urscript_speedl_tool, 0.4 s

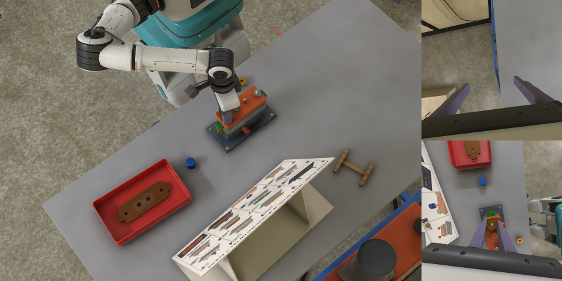R -47 1522 814, 0 100 0, -32 0 95, 29. L 511 1503 1215, 0 100 0, -76 0 -65, 128. Base. Camera 2562, -5 90 43, 100 6 0

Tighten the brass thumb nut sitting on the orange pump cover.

speedl(in_tool([0.001, 0.000, 0.001, 0.00, 0.00, 0.01]), a=5) # right
rq_move(173) # right
speedl(in_tool([0.000, 0.000, 0.000, 0.00, 0.00, 0.00]), a=5) # left
rq_move(0) # left
set_base([0.000, 0.000, 0.000])
